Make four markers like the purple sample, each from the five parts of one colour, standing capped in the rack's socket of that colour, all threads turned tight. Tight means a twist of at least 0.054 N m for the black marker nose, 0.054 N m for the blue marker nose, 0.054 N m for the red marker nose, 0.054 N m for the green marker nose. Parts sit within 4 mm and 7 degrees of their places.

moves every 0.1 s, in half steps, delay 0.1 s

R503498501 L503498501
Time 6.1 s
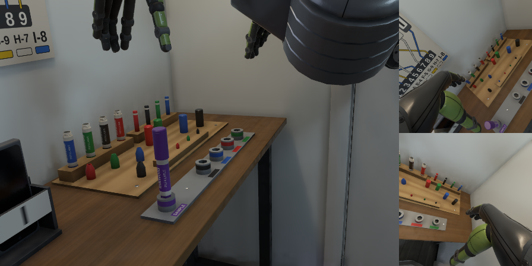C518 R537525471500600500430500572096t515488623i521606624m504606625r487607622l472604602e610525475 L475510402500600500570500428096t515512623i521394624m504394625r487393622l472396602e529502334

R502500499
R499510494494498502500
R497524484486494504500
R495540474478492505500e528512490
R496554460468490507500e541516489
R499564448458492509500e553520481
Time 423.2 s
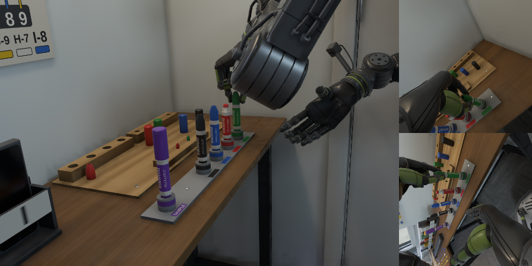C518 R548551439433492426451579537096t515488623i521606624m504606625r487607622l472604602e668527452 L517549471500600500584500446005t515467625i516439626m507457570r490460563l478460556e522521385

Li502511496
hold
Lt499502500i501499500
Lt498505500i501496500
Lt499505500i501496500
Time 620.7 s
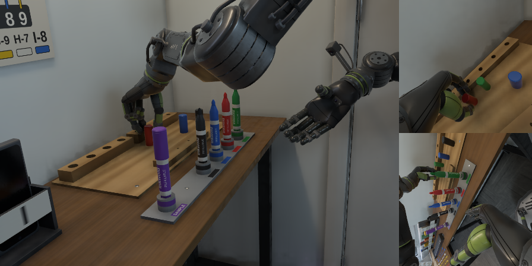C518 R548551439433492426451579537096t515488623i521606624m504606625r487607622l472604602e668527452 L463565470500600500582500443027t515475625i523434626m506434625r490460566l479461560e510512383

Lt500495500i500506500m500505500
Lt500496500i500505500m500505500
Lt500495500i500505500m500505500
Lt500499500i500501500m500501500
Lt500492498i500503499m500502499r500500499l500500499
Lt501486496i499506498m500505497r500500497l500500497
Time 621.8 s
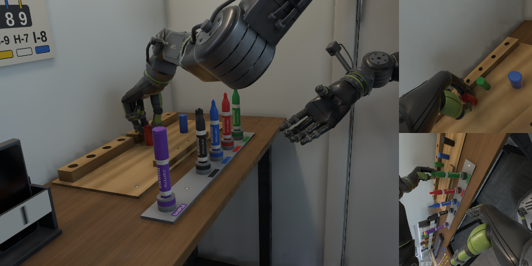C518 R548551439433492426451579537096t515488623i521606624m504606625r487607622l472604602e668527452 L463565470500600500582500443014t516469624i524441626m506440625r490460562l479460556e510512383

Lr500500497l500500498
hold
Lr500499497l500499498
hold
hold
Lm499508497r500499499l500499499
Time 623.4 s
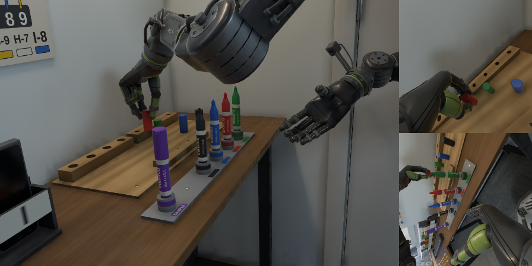C518 R548551439433492426451579537096t515488623i521606624m504606625r487607622l472604602e668527452 L463554469500600500583500444014t515470624i524441626m506440625r490458556l478458551e508510383

L504458500
L508456499
L518454497500498500500e488488492
L529454492
L540458487
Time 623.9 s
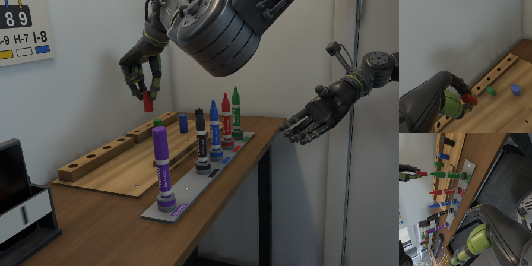C518 R548551439433493426451579537096t515488623i521606624m504606625r487607622l472604602e668527452 L466541469500600500583501444014t515470624i524441626m506440625r490458556l478458551e505507381

L548462486
L553466486
L555468487500498500500
L557468486
L558470483
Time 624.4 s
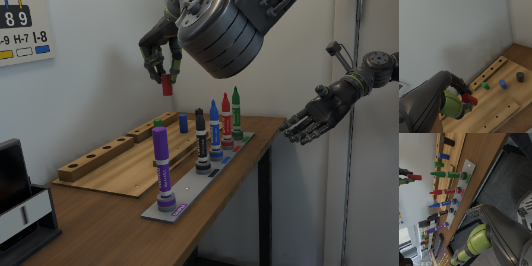C518 R548551439433492426451579537096t515488623i521606624m504606625r487607622l472604602e668527452 L479533465499600501584501445014t515470624i524441626m506440625r490458556l478458551e505507378

L558472483
L558478483
L561486485499498498500
L561490485
L558494483
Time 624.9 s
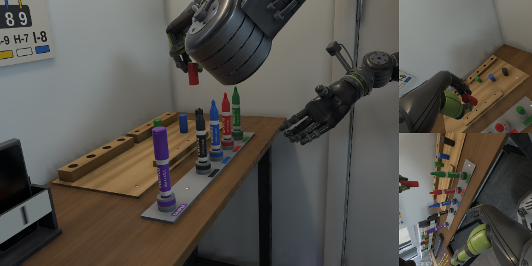C518 R548551439433492426451579537096t515488623i521606624m504606625r487607622l472604602e668527452 L496527460500600501584501446014t515470624i524441626m506440625r490458556l478458551e508510376

L554498483
L549502483
L544508485
L536514489
L527516493e509504492
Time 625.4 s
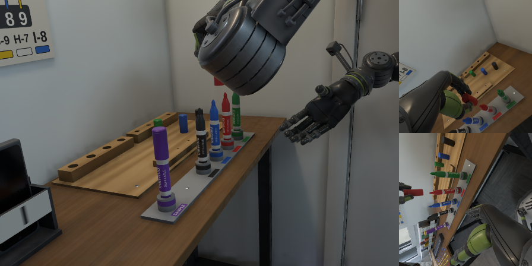C518 R548551439433492426451579537096t515488623i521606624m504606625r487607622l472604602e668527452 L508528456500600501584501446014t515470624i524441626m506440625r490458556l478458551e512513375

L516512497500498500500e505500496
hold
Lt502483495i498510496r499499500
hold
hold
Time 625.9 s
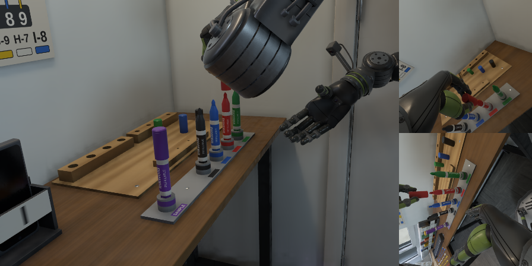C518 R548551439433492426451579537096t515488623i521606624m504606625r487607622l472604602e668527452 L510530455500600501585500447014t516470624i524441626m506440625r490457556l478458551e513513374

hold
hold
L501498502
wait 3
L500504500
L498508501503500501500
L498508501504500500500
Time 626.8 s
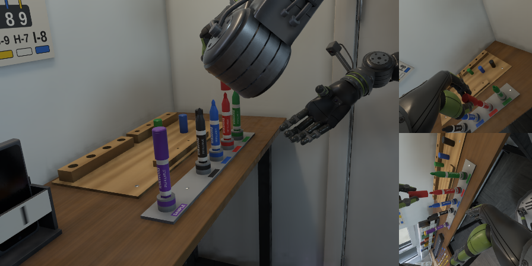C518 R548551439433492426451579537096t515488623i521606624m504606625r487607622l472604602e668527452 L510531455500600501585500447014t516470624i524441625m506441625r490457556l478458551e513513374

L500508500
L500508500502500499500
L501510502
L501510502
L503510501
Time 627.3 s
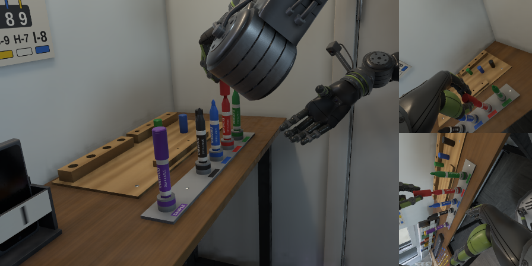C518 R548551439433492426451579537096t515488623i521606624m504606625r487607622l472604602e668527452 L510534455500600503585502447014t516470624i524441625m506441625r490457556l478458551e514513371

L503508501
L500508500
L500510500
L503510501
L503510501
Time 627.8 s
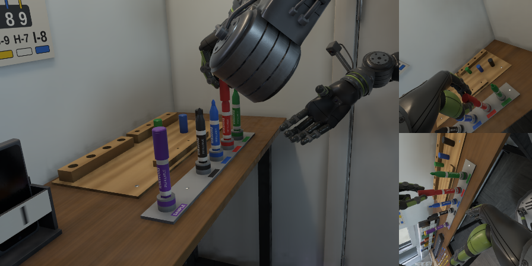C518 R548551439433492426451579537096t515488623i521606624m504606625r487607622l472604602e668527452 L510537455500600503585502447014t516470624i524441625m506441625r490457556l478458551e515514369

L501510502
L500510500
L500508500
L500506500
L501506502
